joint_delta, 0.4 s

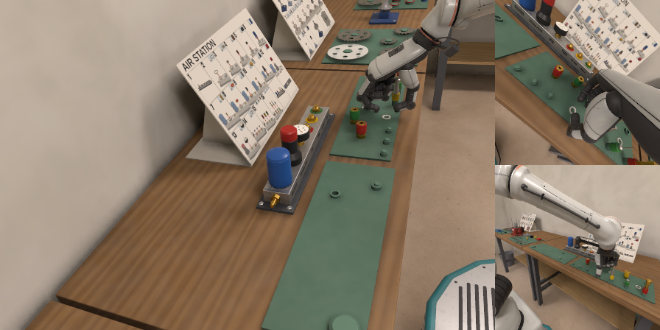R joints 42 -4 118 24 57 -90, 487 -225 16, 0 0 -100, 98 18 0, 18, tips 24 39 154, 24 94 156, 9 62 106, -14 57 94, -30 55 85. Torso joints 249. Base. Camera 396 801 598, 38 -72 -58, -92 -37 -13

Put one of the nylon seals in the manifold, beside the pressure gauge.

R501510515522477484501t500499499i500500500m500500500r500500500l500500500 B500500500
